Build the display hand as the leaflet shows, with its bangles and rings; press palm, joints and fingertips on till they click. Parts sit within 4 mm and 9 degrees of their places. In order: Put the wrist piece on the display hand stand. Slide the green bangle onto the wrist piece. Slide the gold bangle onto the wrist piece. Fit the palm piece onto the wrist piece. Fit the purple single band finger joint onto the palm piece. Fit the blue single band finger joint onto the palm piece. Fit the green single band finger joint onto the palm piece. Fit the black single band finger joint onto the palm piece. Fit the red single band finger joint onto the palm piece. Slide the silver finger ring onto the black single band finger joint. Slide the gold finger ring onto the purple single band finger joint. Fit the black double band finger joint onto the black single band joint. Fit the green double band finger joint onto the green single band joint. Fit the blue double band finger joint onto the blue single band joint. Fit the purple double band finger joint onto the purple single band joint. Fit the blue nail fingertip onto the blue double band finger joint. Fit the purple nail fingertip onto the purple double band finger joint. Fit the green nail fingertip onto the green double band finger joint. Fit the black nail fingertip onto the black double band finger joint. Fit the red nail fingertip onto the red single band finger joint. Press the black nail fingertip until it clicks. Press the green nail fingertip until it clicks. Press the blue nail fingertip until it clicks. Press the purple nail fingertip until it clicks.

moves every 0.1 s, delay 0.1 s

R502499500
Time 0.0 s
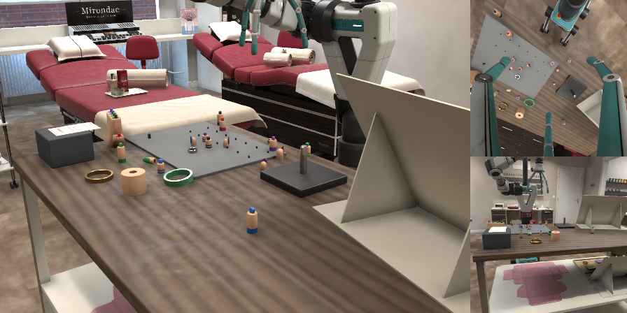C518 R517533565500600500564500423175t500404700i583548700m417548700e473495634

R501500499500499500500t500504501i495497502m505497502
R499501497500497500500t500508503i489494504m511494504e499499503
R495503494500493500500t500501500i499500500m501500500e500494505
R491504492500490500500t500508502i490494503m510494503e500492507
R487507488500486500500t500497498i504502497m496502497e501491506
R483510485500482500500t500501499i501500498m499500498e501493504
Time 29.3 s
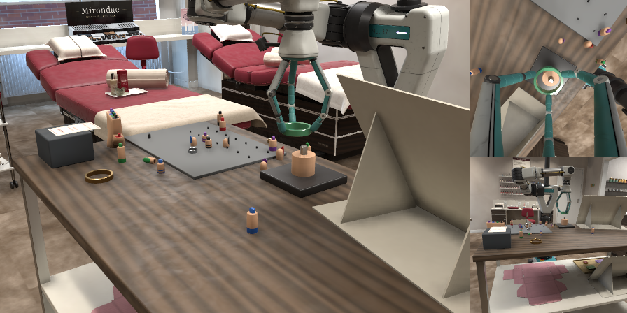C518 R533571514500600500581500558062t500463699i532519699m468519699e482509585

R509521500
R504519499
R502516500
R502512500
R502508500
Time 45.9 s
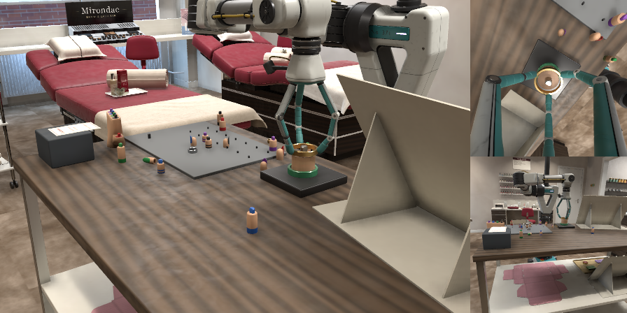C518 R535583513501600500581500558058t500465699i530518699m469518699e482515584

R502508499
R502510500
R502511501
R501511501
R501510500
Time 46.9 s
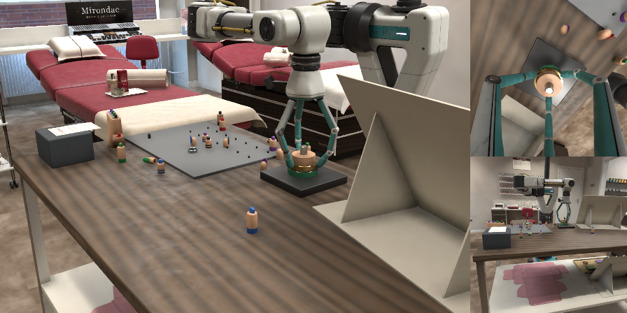C518 R535591513501600500581499558058t500465699i530518699m469518699e481519584

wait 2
Rt500508499i488494498m512492497
Rt500503499i496498499m504497499
Rt500499500i501500500m499500500
Rt500499500i501501500m499501500
Rt500498500i502501500m499501500
Rt500498500i502501500m498501500
Rt500495500i505503500m495503500
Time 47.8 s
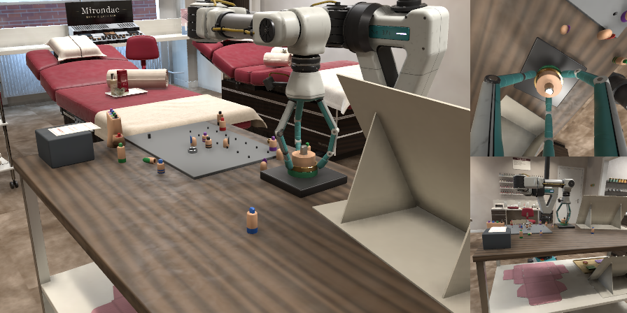C518 R535591513501600500581500558063t500462699i533519699m467519699e481520584

Rt500493500i507504500m493504500
R502500499
hold
hold
R501499500t500499501
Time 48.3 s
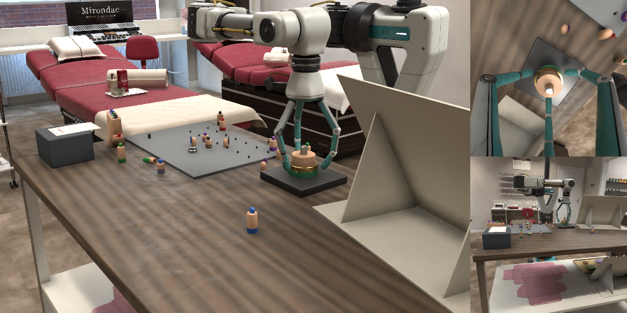C518 R535591513501600500581500558079t500455699i539523699m460523699e481520583

hold
hold
R502495501
R502490501
R502481500
R501473500e501484503
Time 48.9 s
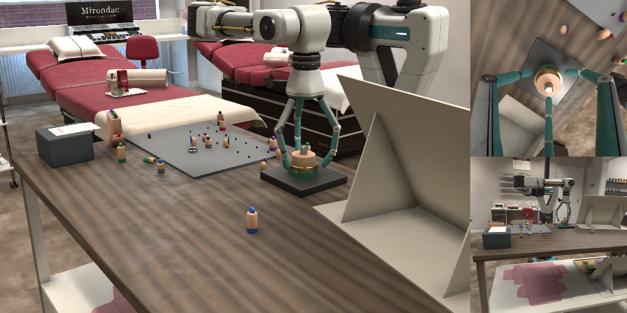C518 R535588513501600500581500558079t500454700i539523699m460523699e481518584

R501464499
R500457500
R496451504500501500500
R488450509500502500500
R474461518500503500500
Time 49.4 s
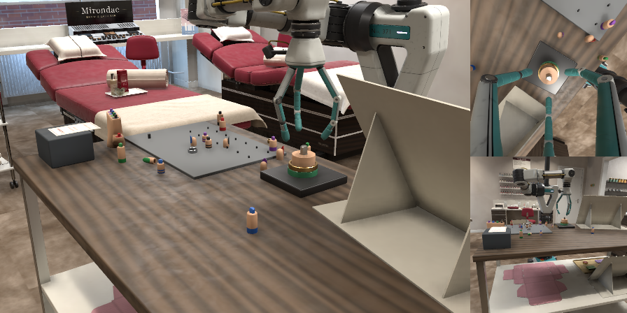C518 R533569514501600500582500558080t500454700i540523699m460523699e482508586

R462475525500503500500
R453487530500503500500
R450493532500503501500t500501499i499499500m501499500
R450497532501503501500t500506499i494496500m507496500
R450498532501503501500t500501500i499499500m501499500
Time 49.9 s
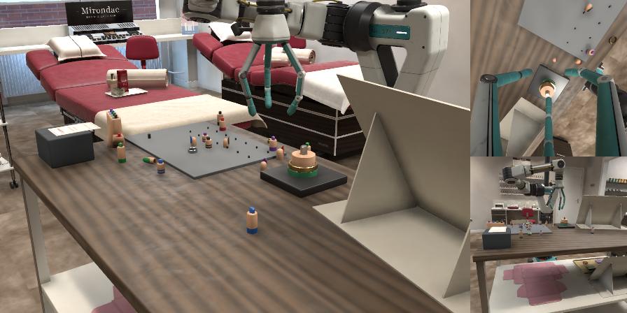C518 R513563527501600499584500554075t500456699i538522699m462522699e477508606

R450498532501504500500
R449497533t500498500m498501500
R449497534500503501500e500505546
R449498534500503501500t500501500i499499500m501500500
R449497533500504501500i500500501
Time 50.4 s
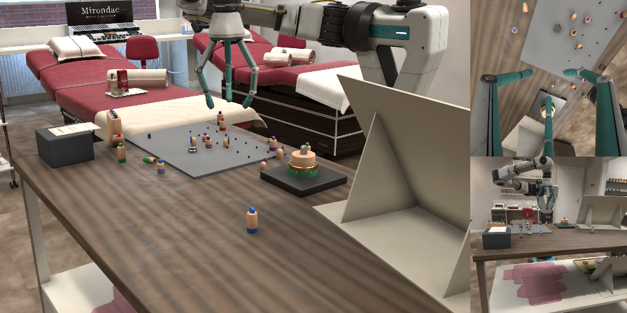C518 R489562541501600499587500549075t500456699i538522699m462522699e475511627

R448496532501504500500
R448496532501504501500t500501500i499500500
R448498532501503501500
R448498532500503501500t500505500i494496499m506496500e505502525
R447497532500503501500t500501500i499499500m501499500
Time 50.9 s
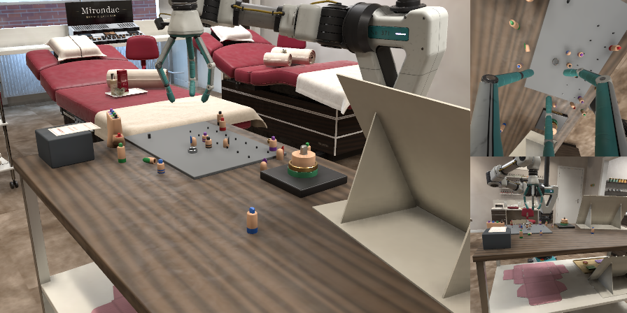C518 R465562555501600500589499545071t500458699i536521699m464521699e477513640

R448497533500503501500
R449497533500503501500t500499500m498501500
R450497533500503501500
R451496532500503501500
R452496531500503501500
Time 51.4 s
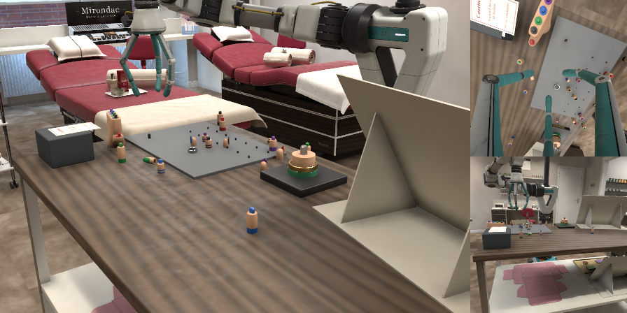C518 R441561570501600499592499540070t500459699i536520699m464521699e479514647

R453496530
R455498529e500496498
R459501526501500501500
R465508522
R472516518
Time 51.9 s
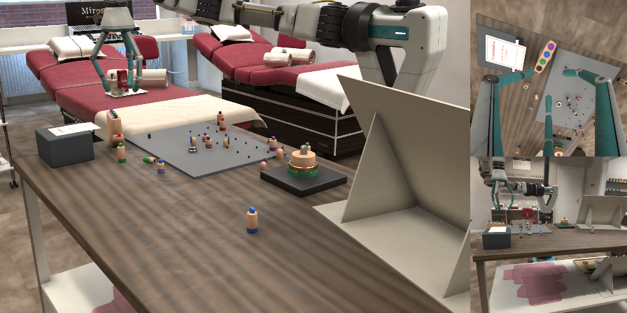C518 R420561582501600499592499539070t500459699i536520699m464521699e478513645

R482522512
R491523508
R498521503
R500517501
R502513500
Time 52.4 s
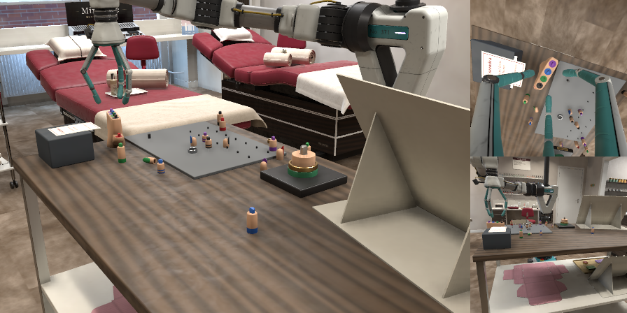C518 R415571585501600500592500539070t500459699i536520699m464521699e478516646

R502509500
hold
R502501499
hold
hold
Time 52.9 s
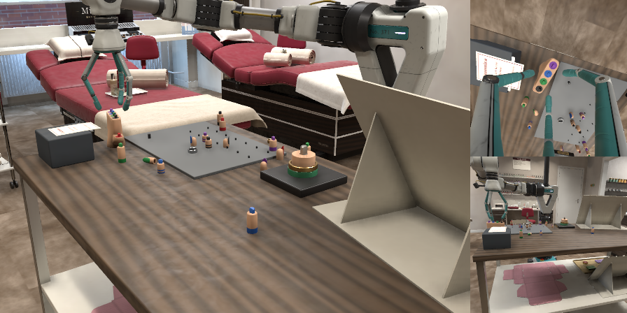C518 R415574585500600500592500539070t500459699i536520699m464521699e478517647

hold
R502501500
R502503499i499500500m501499500
R502508498t500501500
R503512498t500500501
R503516499t500505499i494496499m506497499
R502517500t500501500i499499500m501500500
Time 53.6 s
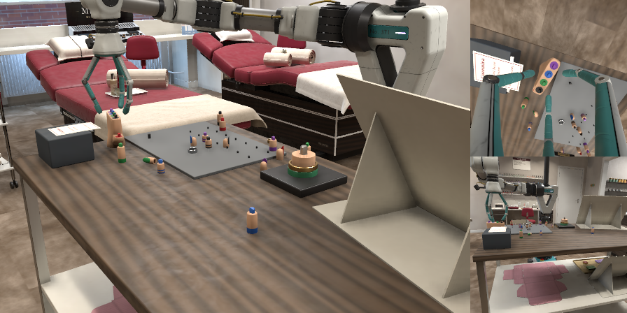C518 R415578585500600500592500539068t500459700i535520699m465520699e478519647

R502516500
R502514500
R502510500
R502508500
R502505500
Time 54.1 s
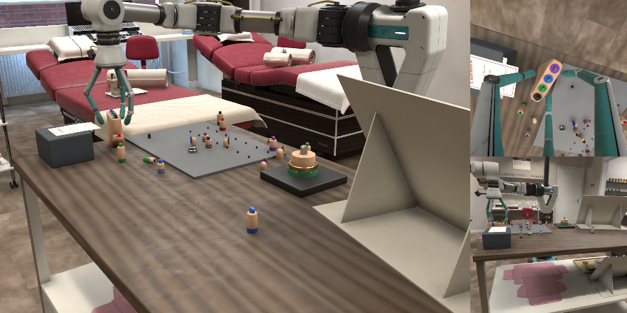C518 R415585585500600500592500539066t500460699i534519699m466520699e478522648

R502503500
hold
hold
hold
Rt500503500i498499500m502499500
Rt500505500i496498500m504498500
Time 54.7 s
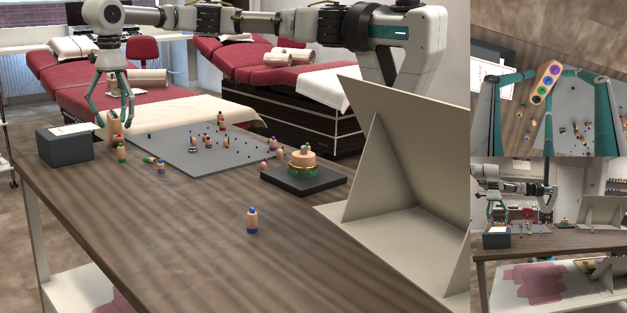C518 R415586585500600500592500539065t500461699i533519699m466520699e478522648

hold
Rt500507499i492495499m508495499
Rt500502500i499499500m501499500
Rt500504500i497498500m503498500
Rt500508498i490495498m509494498
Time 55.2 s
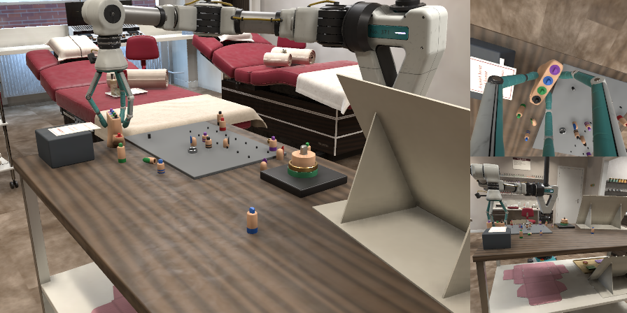C518 R415586585500600500592500539051t500468699i528516699m472516699e478522648

Rt500501500i499499500m501499500
Rt500504500i496498500m504498500
Rt500514497i486491496m514491496
Rt500526492i470483489m530483489
Rt500526492i472482489m527483489
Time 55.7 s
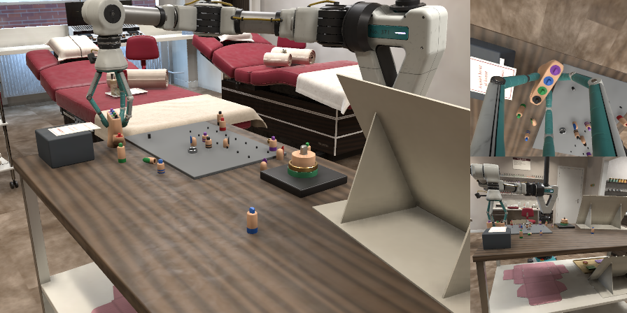C518 R415586585500600500592500539031t500473698i514513697m485513697e478522648

Rt500526491i482482491m518483491
Rt500529490i488480492m512481493
Ri488479492m512479492
Rt500527491i489477492m512478492
Rm511478492
Ri490477492m510478493
Ri491478493m509478493
Ri492477493
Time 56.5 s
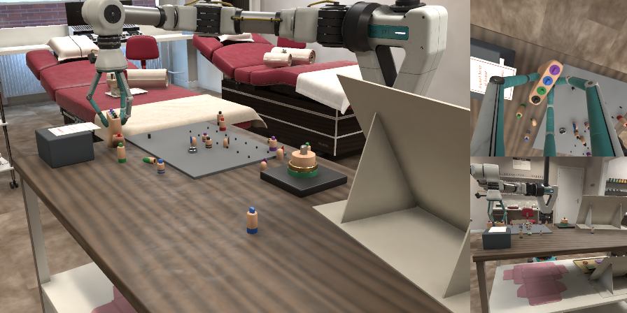C518 R415586585500600500592500539025t500472698i509511696m490511696e478522649

Ri493477493m507478494
hold
Rt500530490i494477493m505478494
R502498499
Ri496477494m504478494
Rm503478494
Ri497477494m502478495
hold
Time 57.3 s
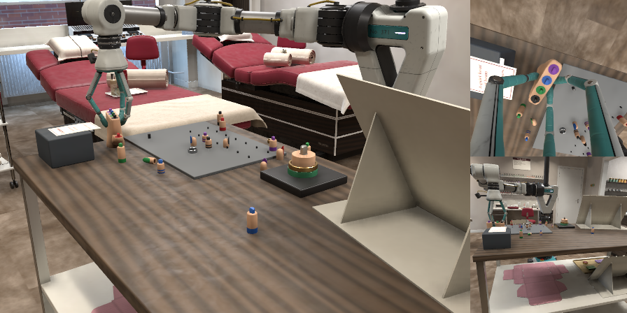C518 R415586585500600500592500539025t500470698i510509696m490509696e478522648

hold
R502494500
R501489500
R501481499
R502474499
R502466499
R503459499i498478495m502478495
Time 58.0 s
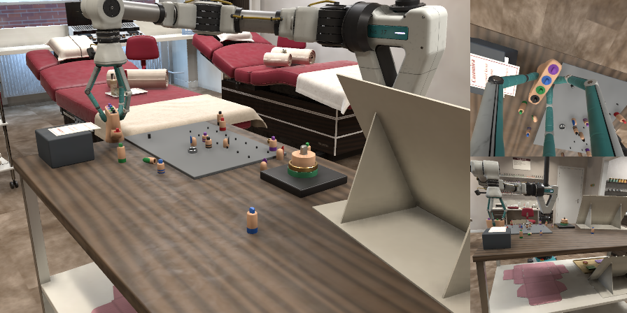C518 R415580585500600500592500539025t500470698i510509696m489509696e478519647

R505450497
R508447496
R510456495500498500500
R511470495500496500500
R515479493500492500500e501491499
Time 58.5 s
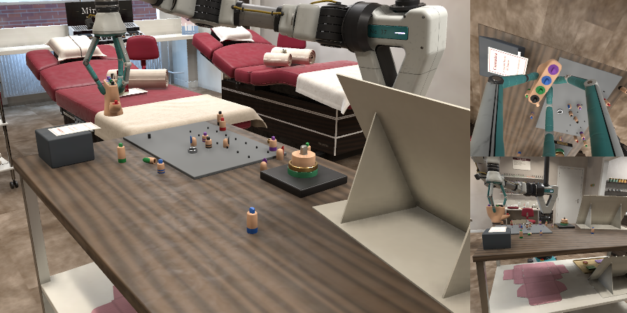C518 R417561583500600499592500540025t500470698i510509696m489508696e478513645

R522482488500488500500
R532483481500483500500
R540488476500480500500
R544493473500478500500
R547497473500477500500
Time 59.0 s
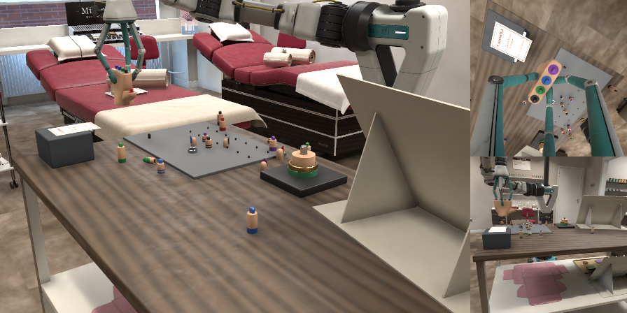C518 R429554576500600500580500560025t500470698i510509696m489508696e479510645

R547499474500477500500
R547499473500477499500t500532489
R547498473500477499500
R547498473500477499500
R547497473499477499500e498497492
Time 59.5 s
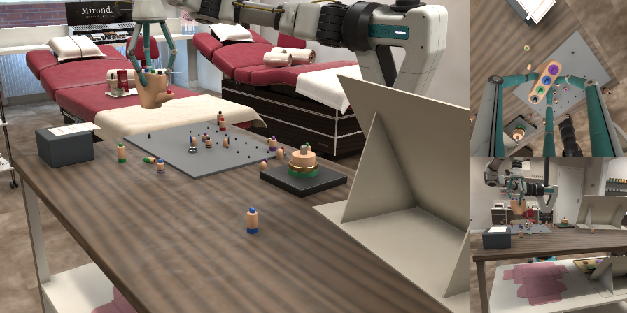C518 R450554565500600500554500584025t500470698i510509696m489508696e478511643

R547497473499477499500e499490492
R546497472499477499500
R546498471500477500500
R546498471500478500500e496495481
R543498473500479500500
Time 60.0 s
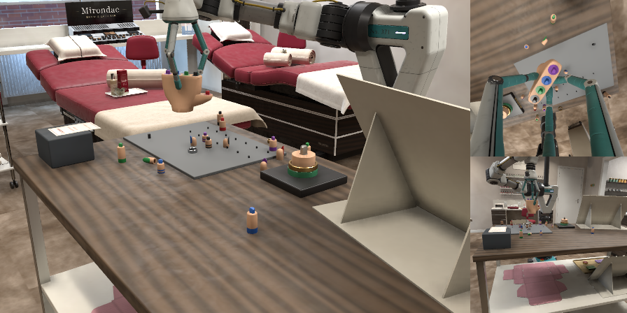C518 R470554553500600500521500598025t500470698i510509696m489508696e477507636

R530497482499485499500
R516497491
hold
hold
hold
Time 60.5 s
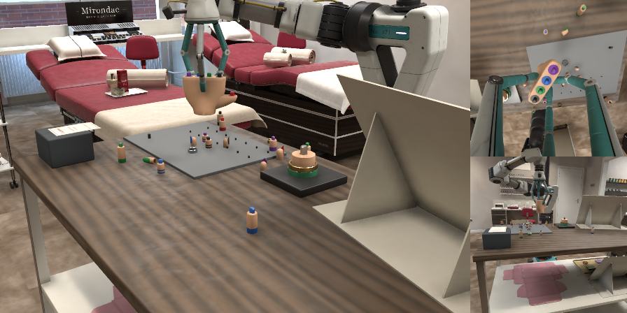C518 R480554547501600499504501600025t500470698i510509696m489508696e477507632

R517499491500492500500
R532499482500484500500
R545499474500479500500
R547498471500478500500e499494471
R548498471500477500500
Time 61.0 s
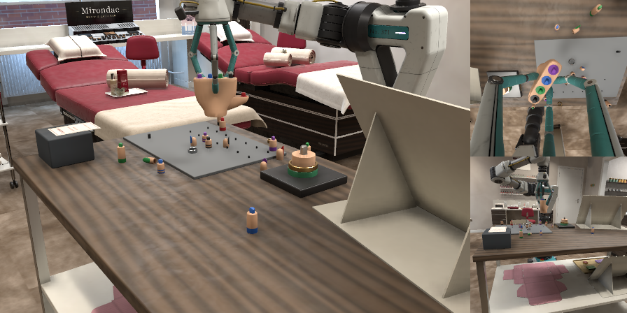C518 R491554541501600500486500599025t500470698i510509696m489508696e476505623

R548498472500477500500
R548499473500477500500
R546499474499479500500
R540499477499482500500
R533499482499485499500t500533489i499478496
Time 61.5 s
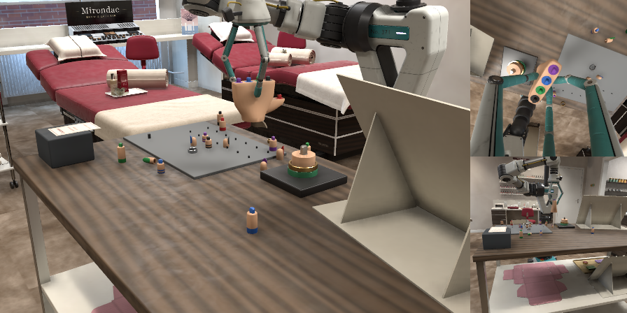C518 R511554529501600500453500588025t500470698i510509696m489508696e478503607

R526498486500489499500
R522498488500493499500
R523498485
R527498482
R530499481
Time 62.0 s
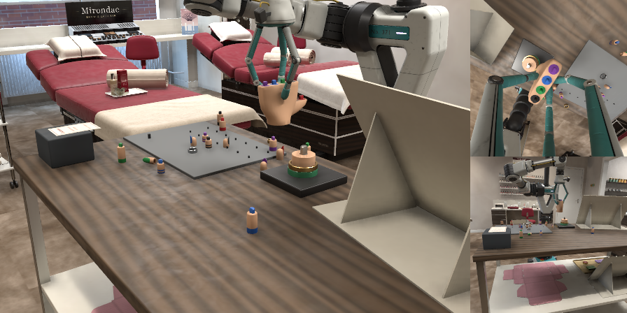C518 R522554522502600500442501581025t500470698i510509697m489508696e480502596

R529501483e508494476
R524506487
R519511490
R513516494
R508517496
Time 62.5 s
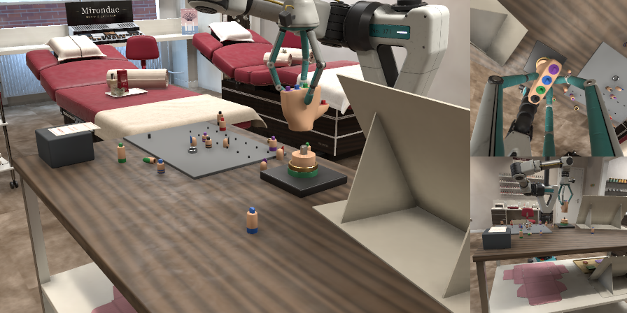C518 R533557516501600500442501581025t500470698i510509697m489508696e483501587

R505515498
R503512500
R502508500
R501505499
hold
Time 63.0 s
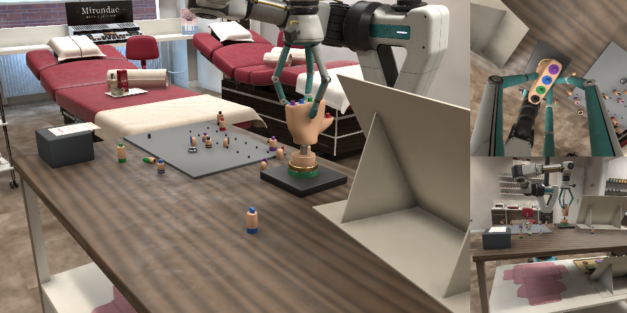C518 R534563515502600500442501581025t500470698i510509697m489508696e483504587

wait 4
R502499500
hold
hold
R501500501500500501500
hold
R502500502501499501500
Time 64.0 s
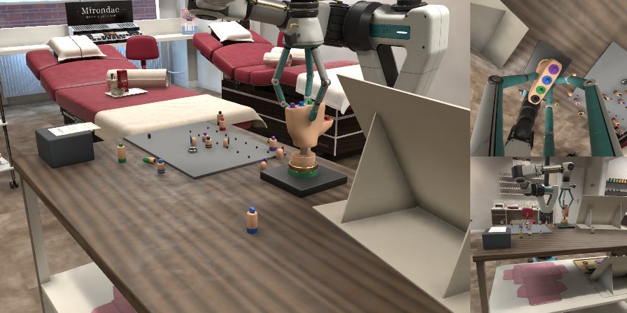C518 R534564515501600500442501581025t500470698i510509697m489508696e483505587

R502501502501499501500
R502501501501499501500
R502501501501500501500
hold
hold
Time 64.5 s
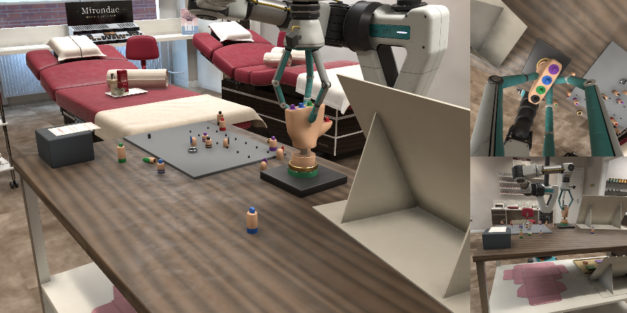C518 R534565516500600502441499581025t500470698i510509697m489508696e483505586

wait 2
R501499499
R501500499
R501502499
R501502500
R502503500
R502503500
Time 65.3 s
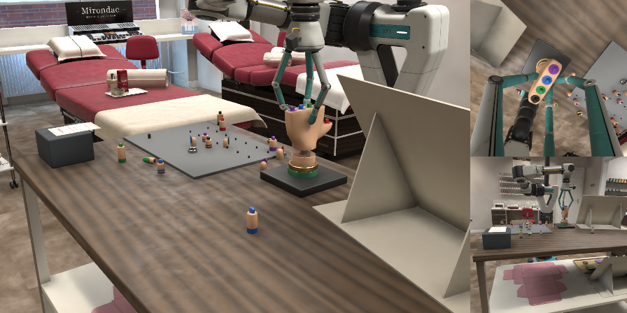C518 R534566516500600502441499581025t500470698i510509697m489508696e483505586

R502504500
R502504500
R502504500
R502504500
R501503500
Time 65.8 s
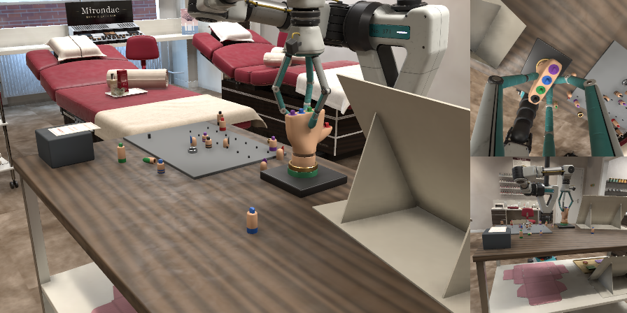C518 R534569516500600502441499581025t500470698i510509697m489508696e483506586

R501502500
R501501500
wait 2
R501501500
R502502500
R502503500
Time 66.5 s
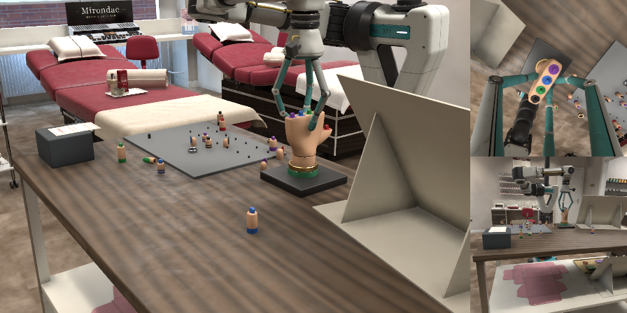C518 R534570516500600501441499581025t500470698i510509697m489508696e482507586

R501503500
R501504501
hold
hold
R501504500i499479495m502480496
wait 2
R502503500
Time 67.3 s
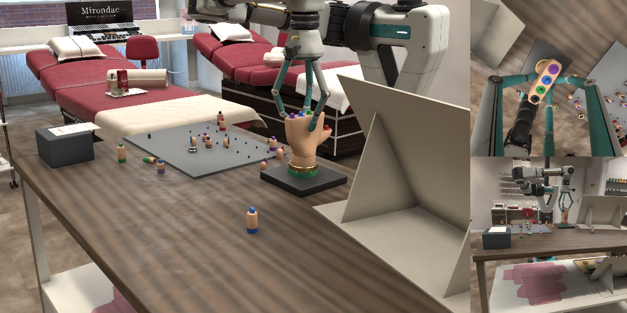C518 R534570516500600501441499581025t500470698i510508696m489508696e482507586

R502501500
R502500500
R502499500
R502498500
R502497500
hold
R502497501
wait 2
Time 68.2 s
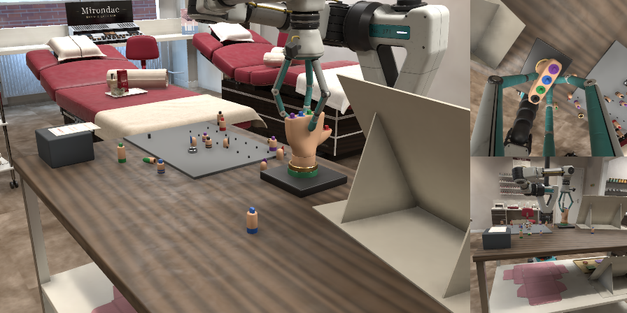C518 R534570516500600502441499581025t500470698i511508697m489508697e482507586

hold
R502499500t500526492i495490496m505491496
Rt500509498i499494499m500495499
Rt500499500i501500500m499500500
R501499501t500498500i502500500
Rt500498500i502500500m498500500
Rt500499500i503501500m497501500
Rt500495500i508503501m491504501
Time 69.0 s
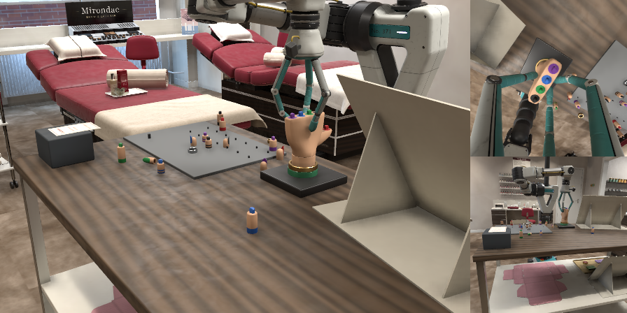C518 R534570516500600502441499581031t500467698i513510697m488510696e482507586

Rt500487501i519509502m480509502
Rt500489501i518508502m482508502
Rt500495501m488506502
Rt500502500i505502501m495502501
Rt500504501
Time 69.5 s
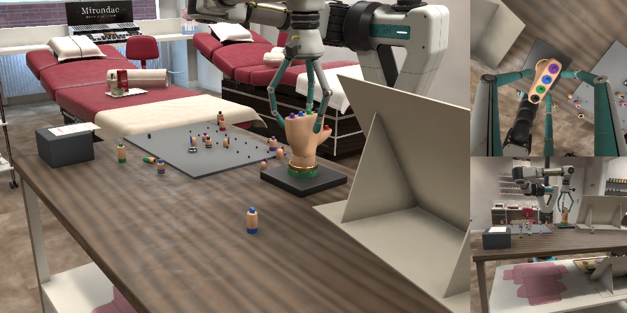C518 R534570516500600502441499581067t500456699i533519699m467519699e482507586

Rt500504500
Rt500503500
Ri501500500
hold
R501498500
R501495500
R501491500
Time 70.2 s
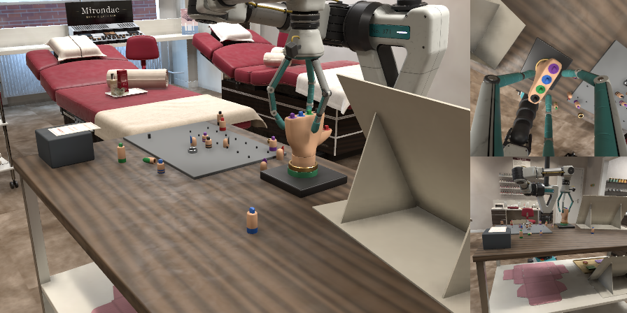C518 R534569516500600502441499581066t500460699i534519699m466519699e482507586

R501484500
R502478500500499501500
R502479500500497501500
R502483500500495500500
R501483502500491500500
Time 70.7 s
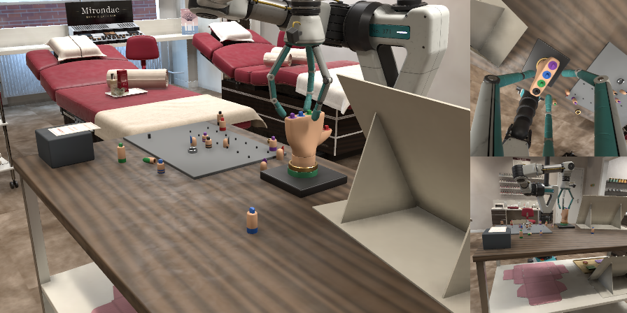C518 R534562516499600501439498579066t500460699i534519699m466519699e483503586

R500479505500487500500t500502500i498499500m501499500
R498477513500482500500t500504499i494497499m505497499
R496479521500479500500t500502500i498499500m502499500
R495488528500477500500t500504500i496498500m504498500
R494496532500477500500t500511499i488493498m512493498
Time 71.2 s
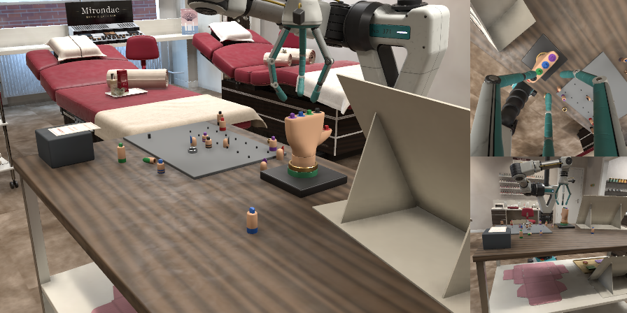C518 R532554523499600501420499560058t500464699i531517699m469517699e482501592

R494503533500477500500t500503500i498499500m502499500e491501534
R494505533501477500500t500506499i492496499m508496499
R494506533501477500500t500498501i504502501m496502501e494496540
R495506533501477500500t500501501i501500501m499500501e494499539
R494506532500477500500
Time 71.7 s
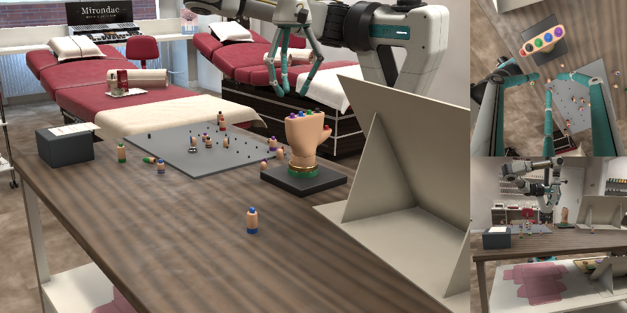C518 R528556538499600501404499528046t500470699i525514699m475514699e478501607

R494507532500477500500t500502500i498499500m502499500
R494510531501477499500t500503499i496498499m504498499
R494513530501477499500t500509498i488494497m511494497
R495516528501477500500t500501500i499500500m500500501
R496519527500477500500t500507498i492495498m508495498e499518534
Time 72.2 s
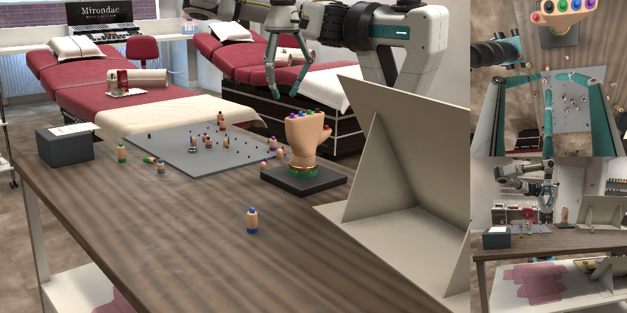C518 R525561552500600500400500492030t500477698i517510698m482510698e476508622

R497523524500477500500t500499501i503501502m498501502
R497525522500477500500t500503500i495497500m505497499
R497528519501477500500t500509498i489494497m512494497
R497529515501477500500t500499501i503502501m497502501
R499528511501479500500
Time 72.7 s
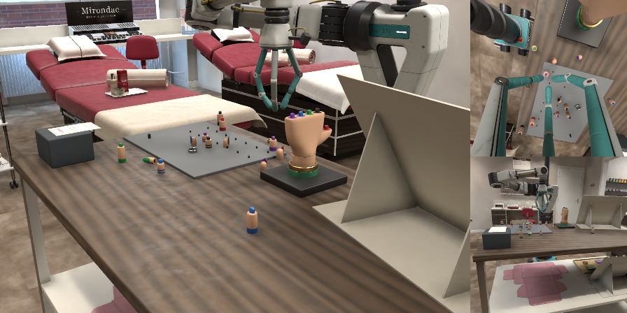C518 R522573561500600500410500457015t500483697i511506697m489506697e476517634

R500525507500482500500
R501519504500487500500
R501514502500491500500
R500516501500495500500
R501521500e501509508
